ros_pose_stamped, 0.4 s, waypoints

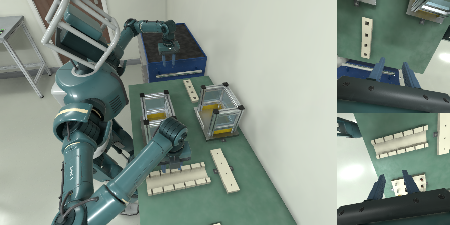R 353 -319 253, -1 1 -100, 99 17 -1, 43. L 360 331 262, 1 3 -100, -98 -18 -1, 43. Base. Camera 336 -628 857, 2 69 -73, 100 -2 0
right_pose: {position: {x: 0.3526, y: -0.3191, z: 0.2534}, orientation: {x: -0.644, y: -0.765, z: -0.001, w: 0.008}}
right_gripper: {position: 0.0430}
left_pose: {position: {x: 0.3602, y: 0.3310, z: 0.2617}, orientation: {x: -0.767, y: 0.641, z: 0.005, w: 0.013}}
left_gripper: {position: 0.0427}
base: {forward: 0.0000, left: 0.0000, turn_left: 0.000}

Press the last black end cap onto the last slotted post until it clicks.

right_pose: {position: {x: 0.3532, y: -0.3209, z: 0.2533}, orientation: {x: -0.644, y: -0.765, z: 0.002, w: 0.006}}
left_pose: {position: {x: 0.3603, y: 0.3311, z: 0.2616}, orientation: {x: -0.767, y: 0.641, z: 0.005, w: 0.013}}
base: {forward: -0.0002, left: 0.0002, turn_left: 0.000}
